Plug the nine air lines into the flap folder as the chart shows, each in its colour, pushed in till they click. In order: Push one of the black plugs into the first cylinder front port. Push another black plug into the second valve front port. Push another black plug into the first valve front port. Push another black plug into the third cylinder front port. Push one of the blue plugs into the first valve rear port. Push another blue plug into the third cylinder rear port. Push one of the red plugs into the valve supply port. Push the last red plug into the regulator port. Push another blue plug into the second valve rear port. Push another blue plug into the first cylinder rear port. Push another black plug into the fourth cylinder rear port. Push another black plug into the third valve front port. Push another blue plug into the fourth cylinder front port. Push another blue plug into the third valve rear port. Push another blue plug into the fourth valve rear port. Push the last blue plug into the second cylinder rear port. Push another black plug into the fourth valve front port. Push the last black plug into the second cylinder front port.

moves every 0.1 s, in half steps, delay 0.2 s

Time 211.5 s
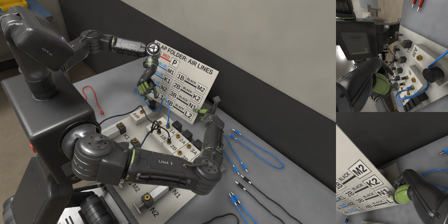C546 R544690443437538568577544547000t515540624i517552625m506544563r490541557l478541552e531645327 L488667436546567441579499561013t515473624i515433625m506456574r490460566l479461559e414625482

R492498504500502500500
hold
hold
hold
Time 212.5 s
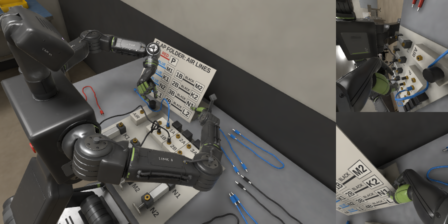C546 R541690446438538569578544545000t514540624i517552625m506545563r490542556l478542551e532643329 L487667436546567441579499561013t515473624i515433625m506456574r490460566l479461559e413625483

Rt501507498i501493498 L469500544525506514500
Rt500499500i500501500r500499500 L463500552531506516500e497458500
R499496494r500499500 L463502552531508516500
R515492477t500498500i499502500 L464500551531508516500
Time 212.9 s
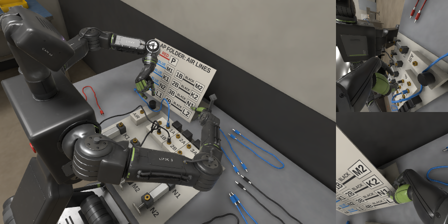C546 R541690446438538569578544545000t515539624i517553626m506545563r490543556l478542551e532643329 L483667443540576448581497559013t515473624i515433625m506456574r490460566l479461559e413622483

R533488457t500500499i500499500 L468502549532506517500
R538488446t500495500i499505500m500500501l500500501e497500465 L469508547532506517500
R534486443500498497500i499507499m500500502r500500503l500499501 L470510545532506517500
R525476434501490488500t501483501i499519499m500499507r500499503l501497503 L473512545531506516500
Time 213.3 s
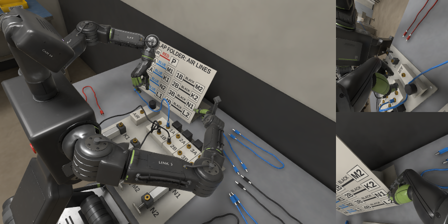C546 R546689439439538569578544545000t514537624i516555626m506545563r490542556l478542551e532644325 L475669455527590466584494553013t515473624i515433625m506456574r490460566l479461559e412615483

R512472418500482480500t501497500i500506499m500500505r500499507l500499503 L475516546531506516500
R510462412501478476500t501491500i500510500m500500503l501499506 L476518545531504516500
R506464409502478474500t500497500i499503500m500499504r500500503l501499505 L477522543532504517500
R508464408501478473500i499504500m500499505r500500502l500500503 L480524545532504517500
